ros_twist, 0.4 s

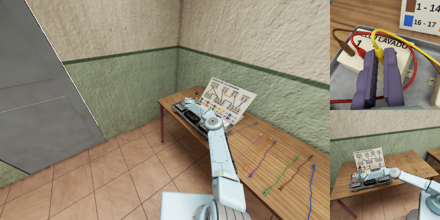R 931 -42 117, 87 -37 -33, -39 -92 0, 9. Base. Camera 25 190 739, 76 5 -65, 6 -100 0

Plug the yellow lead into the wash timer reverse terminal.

twist: {linear: {x: 0.000, y: 0.000, z: 0.000}, angular: {x: 0.00, y: 0.00, z: 0.00}}
gripper: {position: 0.000}
cmd_vel: {linear: {x: 0.000, y: 0.000}, angular: {z: 0.000}}
